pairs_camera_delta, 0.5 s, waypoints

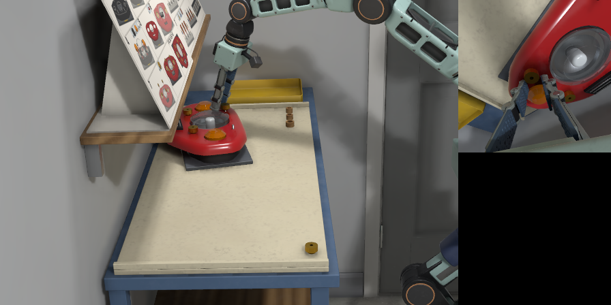R -26 -141 2100, -24 81 53, -48 37 -80, 28. Base. Camera 809, -5 -92 -40

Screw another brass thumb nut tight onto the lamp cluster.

position x=+24 y=+2 z=-9 rotation rx=+0.1 ry=-0.5 rz=+0.1 | base forward=+0 left=+0 turn_left=+0.0
